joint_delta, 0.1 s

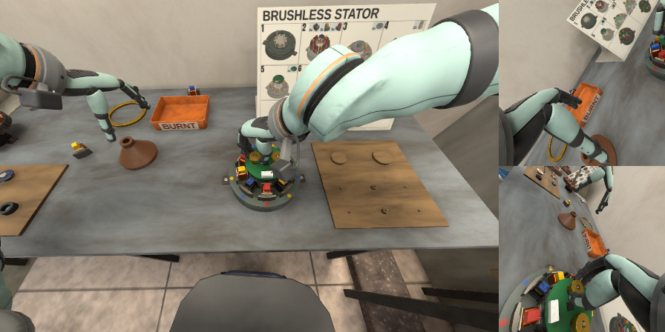R joints 133 57 -97 129 93 -52 73, 426 9 948, 1 -1 -100, 63 78 0, 18, tips 13 24 104, 21 55 105, 5 55 105. L joints 55 68 5 129 126 -134 88, 464 267 1004, 0 0 -100, -97 26 0, 81, tips 13 10 103, 18 -89 104, 3 -90 105. Torso joints 140. Base. Head 3 41. Camera 215 5 1233, 54 4 -84, 6 -100 -2

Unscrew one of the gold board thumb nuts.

R377522601430706531025486t501516495i498491497m500493497 L498499499500498500500500 B500500500 E500500
